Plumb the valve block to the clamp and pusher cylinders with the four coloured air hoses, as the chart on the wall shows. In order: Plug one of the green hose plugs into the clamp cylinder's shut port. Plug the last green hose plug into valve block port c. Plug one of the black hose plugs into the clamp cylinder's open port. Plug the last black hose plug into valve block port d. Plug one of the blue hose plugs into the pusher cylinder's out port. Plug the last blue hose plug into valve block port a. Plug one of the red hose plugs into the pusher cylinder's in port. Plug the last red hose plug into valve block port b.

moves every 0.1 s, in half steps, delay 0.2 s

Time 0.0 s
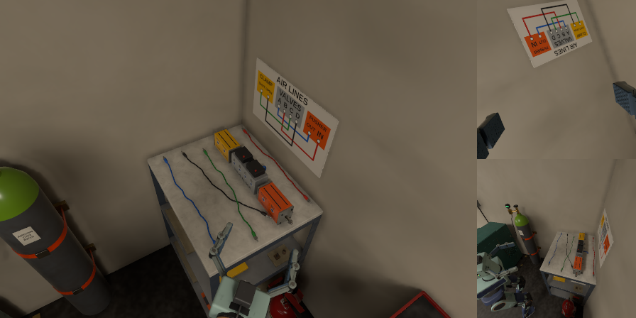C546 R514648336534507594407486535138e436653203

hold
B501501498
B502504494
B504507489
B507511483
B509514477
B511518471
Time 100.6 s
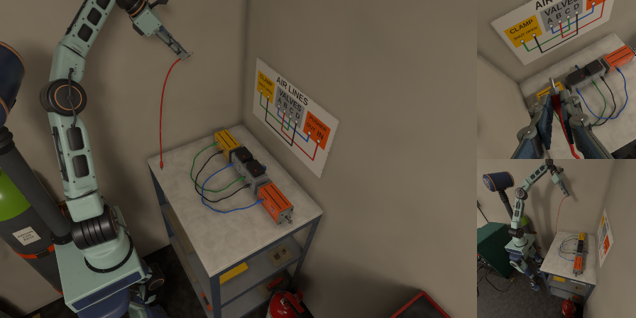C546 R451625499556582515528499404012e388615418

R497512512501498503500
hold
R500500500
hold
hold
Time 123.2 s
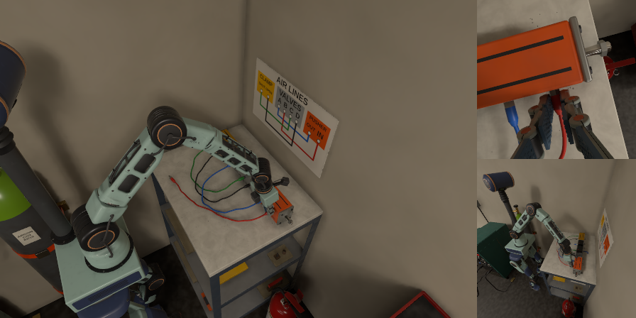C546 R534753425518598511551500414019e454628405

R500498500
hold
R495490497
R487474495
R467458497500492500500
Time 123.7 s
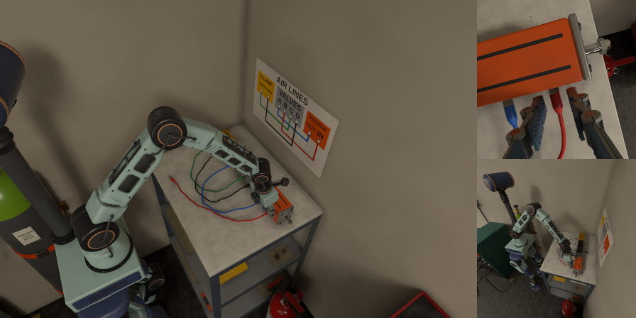C546 R534753425518598511551500414032e454627405

R443452506500480500500
R425460520501466498500
R416478536501454498500
R412494546503448499500
R411498547503448499500
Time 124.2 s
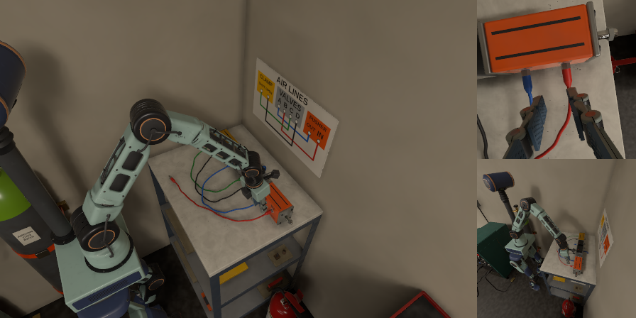C546 R520743427517597515566500425032e442616398

R410498546503446499500
R411498547502446501500
R413498548503448502500
R413498548503448502500
R411498547504448500500
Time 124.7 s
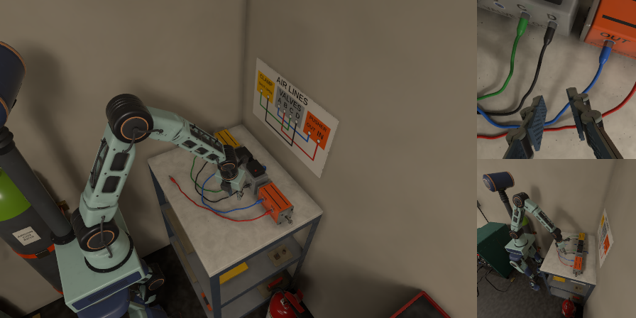C546 R496742440508597524594500466032e435611393

R409498548503446502500
R410500546503448502500
R409504548503450502500e488498512
R409510548502452501500
R408518550501454503500
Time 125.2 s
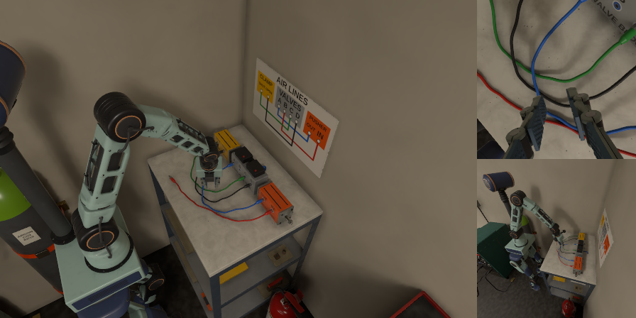C546 R471742453495596528599501515032e431609393

R409524548501460503500
R409526548502460501500
R412524546502462501500
R422522542502466501500
R437518532500474500500
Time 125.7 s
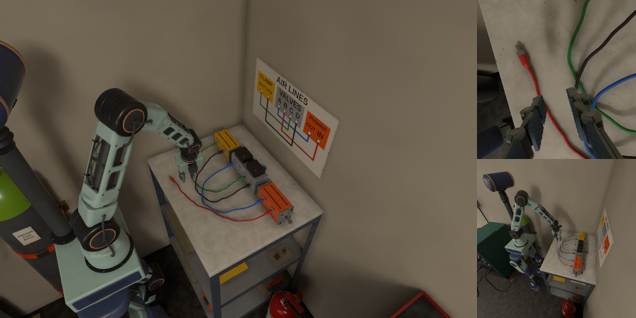C546 R446747466483596524584501554032e431612401

R453512523500480500500
R473508514502488501500
R490504506
hold
hold
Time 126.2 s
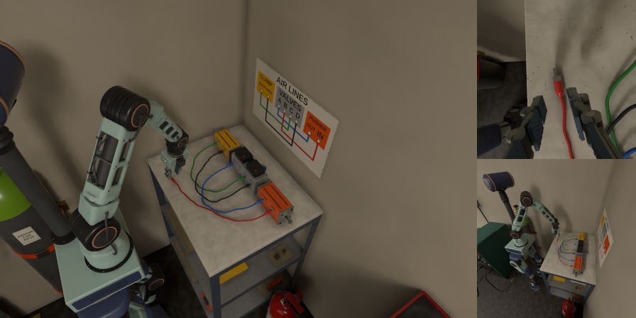C546 R433751472479596520572501569032e431614406

R499516506
R495536513500502500500
R491552515
R491554515
R493542512
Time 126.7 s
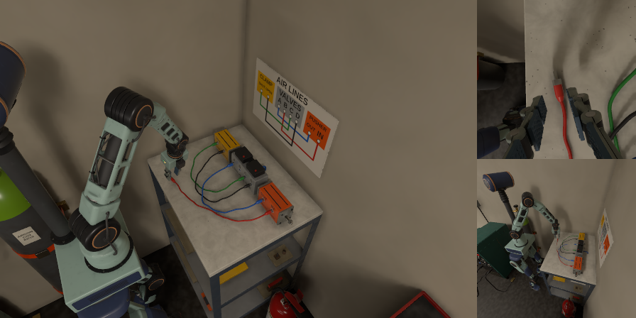C546 R432756474479596521573501568032e434618411

R496524507
R497512501
hold
R500504500500502500500
hold
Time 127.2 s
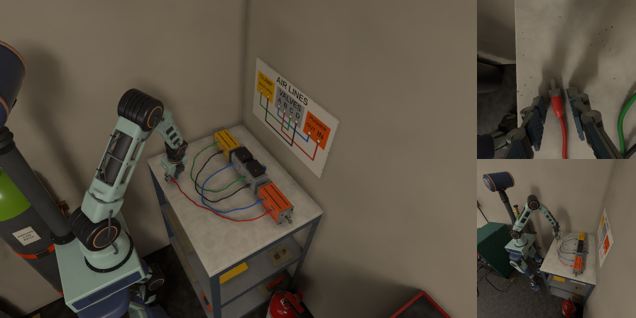C546 R430764476479596521573501568032e437622416

R500504500500500500490
R500504500500500500490
R500504500500500500490
R500504500500500500478
hold
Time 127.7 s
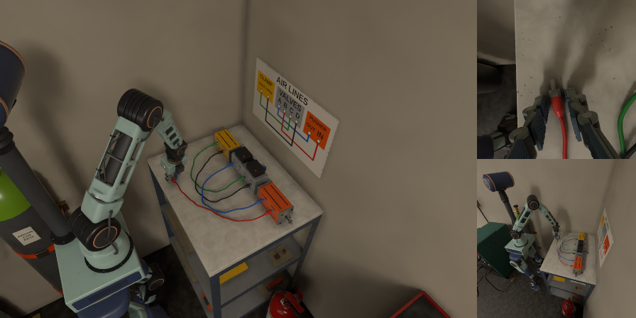C546 R430764476480596521574501568020e437622416

hold
hold
hold
hold
hold
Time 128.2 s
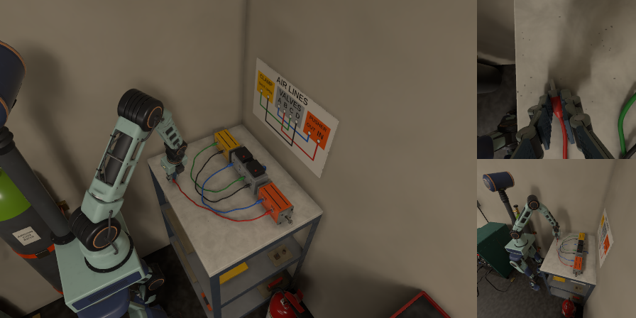C546 R430764476480596521573501568014e437622416

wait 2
R501484494
R503462490500502500500
R516442489500512500500
R531436491500524500500
R546452497499536502500
R555472502497546501500
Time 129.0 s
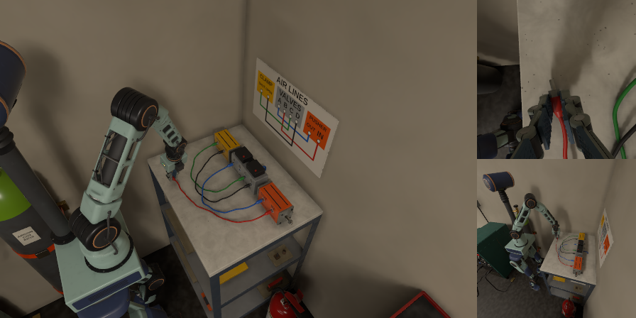C546 R433755474481596523578500563014e432615408

R559482507498550499500
R557484506498550499500
R560484505498552499500e474494508
R559484507498552499500
R556482508498550499500
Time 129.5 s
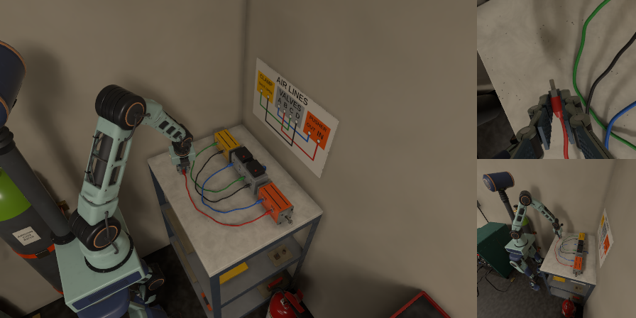C546 R448748475492596527597502523014e427613407

R560484505498550499500
R557488502498550499500
R556494501498552499500
R555500498499552497500
R557504494501550498500
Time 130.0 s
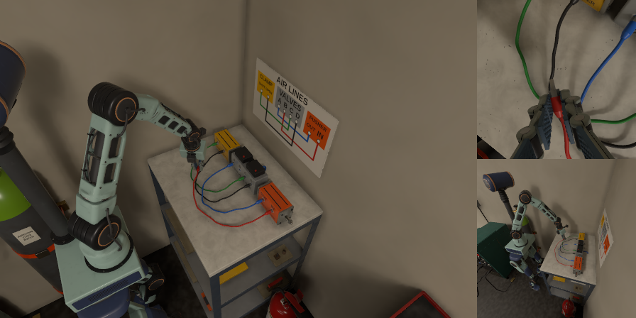C546 R464744476505596526597501476014e422613411

R553506492500550500500
R555506493500550500500
R558518493498550499500
R565528492498548499500
R568534499499538497500
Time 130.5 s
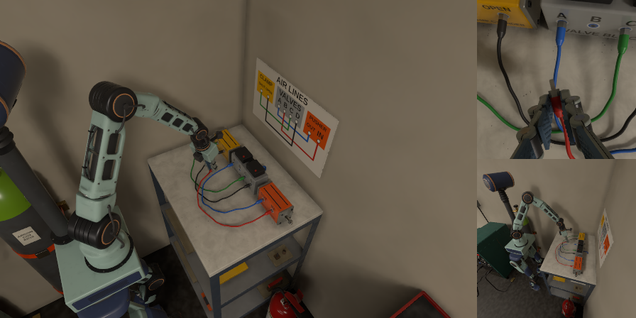C546 R479745475517597520575501433013e420618419

R563536507501528498500
R548526513501520498500
R534512513501512498500
R518502509
R506500501500502500500e496506507
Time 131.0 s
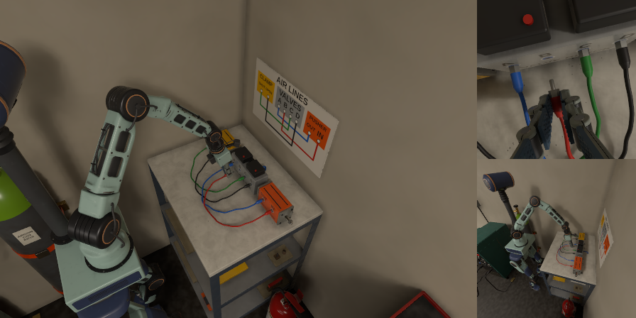C546 R495753476522597513552500415013e425628430

hold
R497500501
hold
R502500501
R505500503
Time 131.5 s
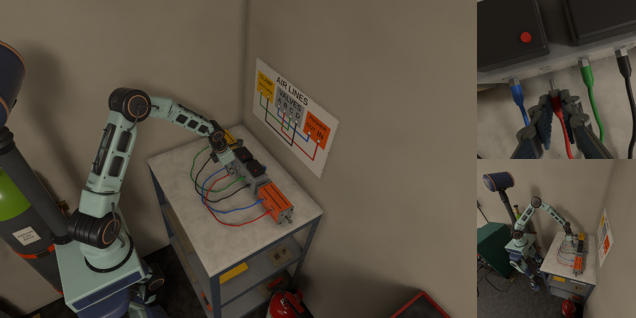C546 R496754477523596513551500414013e424629430

R510500506
R512500507
R512500507
R510498506
R509500505
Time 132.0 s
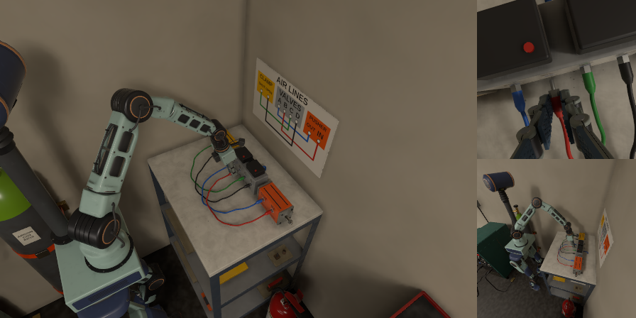C546 R499754478523597513551500414013e426630431

R509500505
R507500504501500498500
hold
hold
R505500503
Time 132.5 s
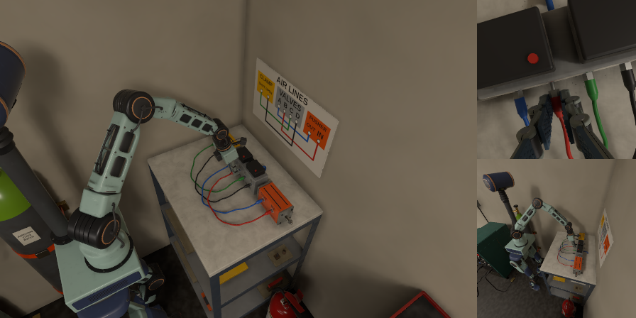C546 R500754479523596513551500414013e426631432

R509500505
R512500507
R514500508
R515502509502500497500
R517500510
R519500511
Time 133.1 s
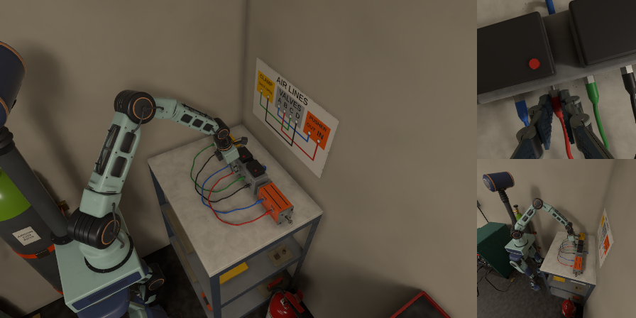C546 R501754480523597513551500414013e427632432

R522500513
R526500515
R529500517
R503504502500500500500
hold
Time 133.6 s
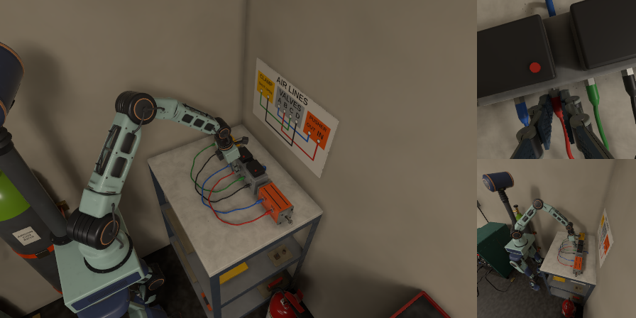C546 R502754480522597512551499414014e429633433

hold
hold
hold
hold
R491502495
R488502493
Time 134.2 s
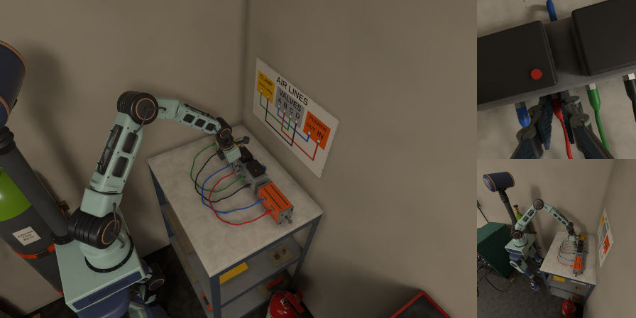C546 R503754481522597512551499414013e428633433

hold
hold
hold
R498498499500500500500
hold
hold
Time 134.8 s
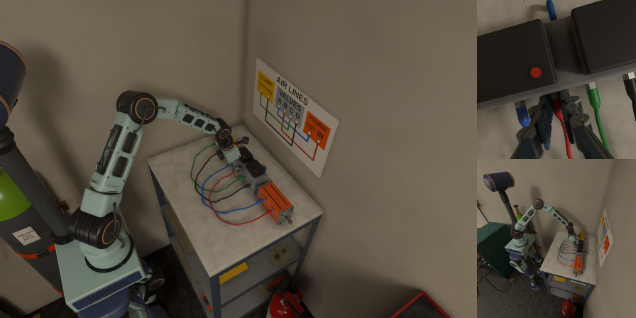C546 R502754481523596513551499414013e428632433

hold
R500500500
hold
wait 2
R500500500500500500518
hold
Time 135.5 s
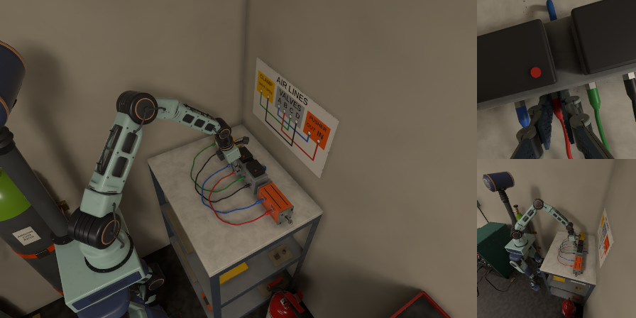C546 R502754481523597513551499414013e428633433

hold
hold
R497496498
R488482493499500502500
R478464489498500503500
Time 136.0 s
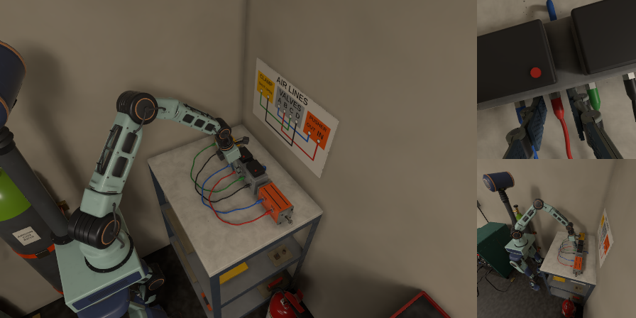C546 R502754481523597513551499414032e428632433

R471444485
R470432480500500500504
R462428475501500498500
R454430468499500497507
R445436463499500497500
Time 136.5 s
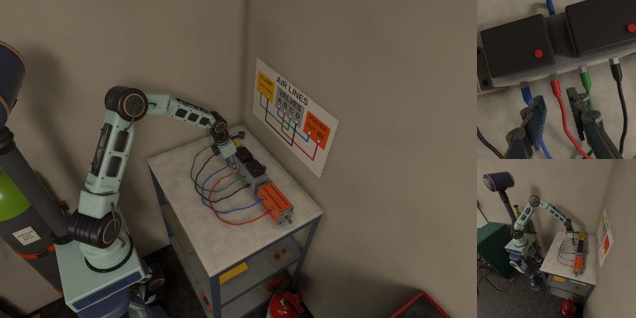C546 R496741476522597513551500414036e420621424

R441440458501500498504
R441442458501500498500
R443444459501502498504
R448448462499502497500
R455456466499500497500
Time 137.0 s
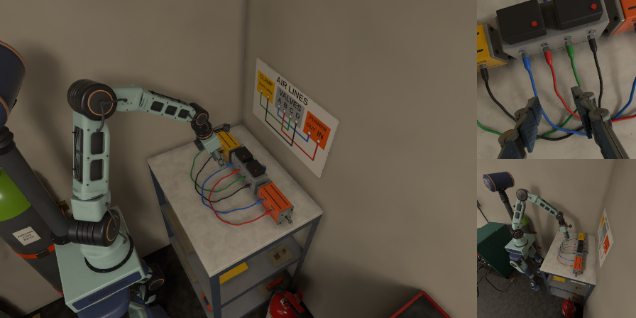C546 R481723466525596515551500414046e406607404

R466468475
R477478484
R490490494
hold
hold
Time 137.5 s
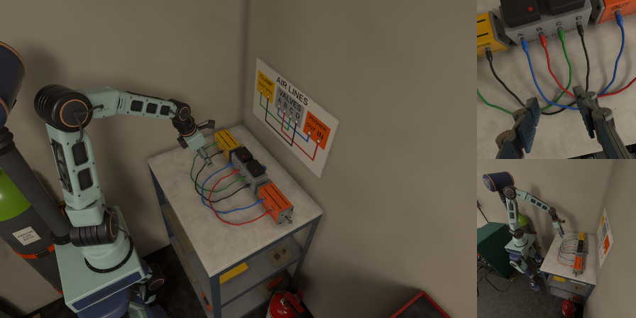C546 R471714459527595515551499414049e403603390

hold
hold
hold
hold
hold
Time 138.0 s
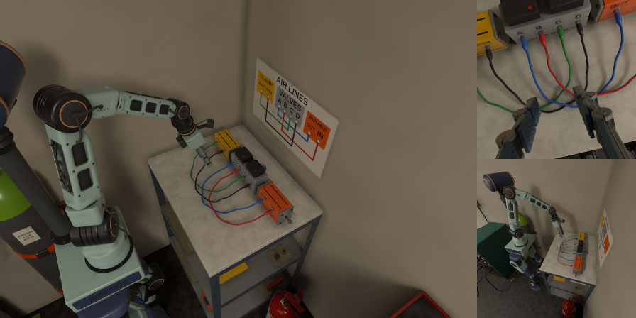C546 R471714459526595515551499414049e403603391

hold
hold
hold
hold
hold
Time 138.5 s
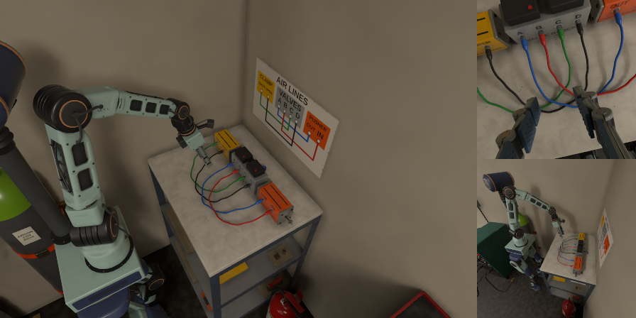C546 R471714459526595515551499414049e403603391

done
